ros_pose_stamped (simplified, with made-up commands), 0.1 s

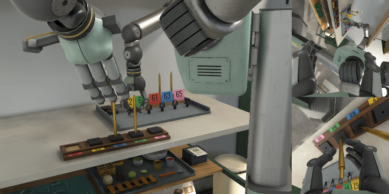R 392 -259 140, 0 0 -100, 98 21 0, 25, tips 0 -20 145, 23 22 147, 0 23 146, -23 22 147. L 205 366 450, 11 -88 -47, 24 -44 87, 126, tips 0 76 145, 23 -74 147, 0 -74 147, -23 -74 147. Base. Camera -36 872 527, 31 -91 -27, -95 -31 -3
right_pose: {position: {x: 0.3919, y: -0.2590, z: 0.1397}, orientation: {x: 0.627, y: 0.779, z: 0.000, w: 0.001}}
right_gripper: {position: 0.0247}
right_thumb: {thumb_x: 0.0000, thumb_y: -0.0197, thumb_z: 0.1450}
right_index: {index_x: 0.0230, index_y: 0.0221, index_z: 0.1466}
right_middle: {middle_x: 0.0000, middle_y: 0.0227, middle_z: 0.1464}
right_ring: {ring_x: -0.0230, ring_y: 0.0223, ring_z: 0.1467}
left_pose: {position: {x: 0.2055, y: 0.3663, z: 0.4498}, orientation: {x: 0.848, y: 0.131, z: -0.016, w: 0.514}}
left_gripper: {position: 0.1261}
left_thumb: {thumb_x: 0.0000, thumb_y: 0.0757, thumb_z: 0.1449}
left_index: {index_x: 0.0230, index_y: -0.0740, index_z: 0.1466}
left_middle: {middle_x: 0.0000, middle_y: -0.0740, middle_z: 0.1466}
left_ring: {ring_x: -0.0230, ring_y: -0.0740, ring_z: 0.1466}
base: {forward: 0.0000, left: 0.0000, turn_left: 0.000}

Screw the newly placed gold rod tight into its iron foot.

right_pose: {position: {x: 0.3928, y: -0.2594, z: 0.1401}, orientation: {x: 0.427, y: 0.904, z: 0.000, w: 0.001}}
right_gripper: {position: 0.0245}
right_thumb: {thumb_x: 0.0000, thumb_y: -0.0196, thumb_z: 0.1451}
right_index: {index_x: 0.0230, index_y: 0.0224, index_z: 0.1467}
right_middle: {middle_x: 0.0000, middle_y: 0.0225, middle_z: 0.1464}
right_ring: {ring_x: -0.0230, ring_y: 0.0227, ring_z: 0.1468}
left_pose: {position: {x: 0.2054, y: 0.3664, z: 0.4500}, orientation: {x: 0.848, y: 0.131, z: -0.015, w: 0.513}}
left_index: {index_x: 0.0230, index_y: -0.0741, index_z: 0.1465}
left_middle: {middle_x: 0.0000, middle_y: -0.0741, middle_z: 0.1465}
left_ring: {ring_x: -0.0230, ring_y: -0.0741, ring_z: 0.1465}
base: {forward: 0.0000, left: -0.0001, turn_left: 0.000}
